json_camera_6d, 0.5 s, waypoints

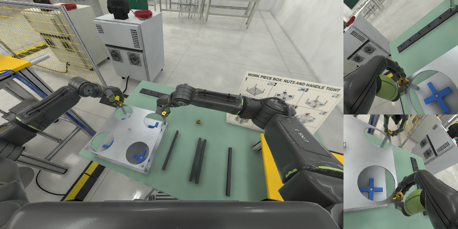R -40 -6 615, -1 61 79, -67 -60 45, 16, tips 14 32 123, 23 63 125, 6 64 125, -10 43 56, -22 42 51. L -304 -69 665, 2 60 80, -30 77 -57, 16, tips 17 -32 124, 24 -62 125, 7 -63 124, -10 -43 56, -22 -41 51. Base. Head 0 52. Camera 591, 0 -62 -79
{"right": {"position": [-0.040, -0.006, 0.615], "rotation": [-0.745, 0.523, -0.415, -0.667, -0.596, 0.447], "gripper": 0.016, "thumb": [0.014, 0.032, 0.123], "index": [0.023, 0.063, 0.125], "middle": [0.006, 0.064, 0.125], "ring": [-0.010, 0.043, 0.056], "little": [-0.022, 0.042, 0.051]}, "left": {"position": [-0.304, -0.069, 0.665], "rotation": [0.953, 0.228, -0.200, -0.303, 0.766, -0.567], "gripper": 0.016, "thumb": [0.017, -0.032, 0.124], "index": [0.024, -0.062, 0.125], "middle": [0.007, -0.063, 0.124], "ring": [-0.010, -0.043, 0.056], "little": [-0.022, -0.041, 0.051]}, "base": [0.000, 0.000, 0.000], "head": [-0.001, 0.902]}

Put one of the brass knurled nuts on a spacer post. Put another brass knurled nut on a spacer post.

{"right": {"position": [-0.043, -0.007, 0.615], "rotation": [-0.984, -0.137, 0.112, 0.177, -0.781, 0.599], "gripper": 0.001, "thumb": [0.018, 0.046, 0.119], "index": [0.022, 0.054, 0.123], "middle": [0.006, 0.056, 0.122], "ring": [-0.010, 0.043, 0.055], "little": [-0.022, 0.042, 0.051]}, "left": {"position": [-0.305, -0.070, 0.667], "rotation": [0.482, 0.685, -0.546, -0.875, 0.403, -0.267], "gripper": 0.001, "thumb": [0.016, -0.047, 0.119], "index": [0.022, -0.055, 0.122], "middle": [0.006, -0.057, 0.121], "ring": [-0.010, -0.042, 0.056], "little": [-0.021, -0.041, 0.051]}, "base": [0.000, 0.000, 0.000], "head": [-0.001, 0.902]}
